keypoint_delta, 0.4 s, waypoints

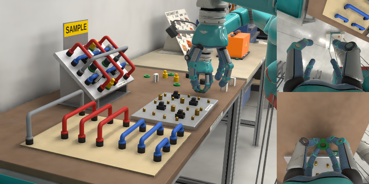R 279 451 1650, 0 100 0, 36 0 -93, 25, tips 0 -19 123, 20 0 123, 0 20 123, -19 0 122. L 167 222 914, 0 100 1, -69 0 72, 70, tips 0 42 123, 41 0 123, 0 -41 123, -41 0 123. Base. Camera 477, 1 27 96, 100 -3 0

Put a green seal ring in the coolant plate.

R491456485504500487494500514t500510495i486500494m500485493r513500494 L500500500t500500500i501500500m500499500r499500500
